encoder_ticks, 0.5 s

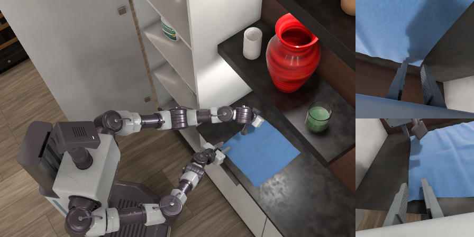R joints 68 -18 -105 58 -13 -24 -91, 544 360 15, 45 71 -55, 84 -54 0, 30. L joints 45 30 -9 55 -13 -75 -122, 685 537 12, 33 46 -83, -81 59 0, 30. Torso joints 509. Camera 685 -598 2037, -17 46 -87, 98 19 -9
2824,1843,851,2713,1905,1779,1007,30,2564,2384,1945,2674,1904,1195,663,30,509

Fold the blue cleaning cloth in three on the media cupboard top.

2821,1845,849,2705,1914,1789,1004,30,2576,2377,1939,2651,1907,1203,663,30,509
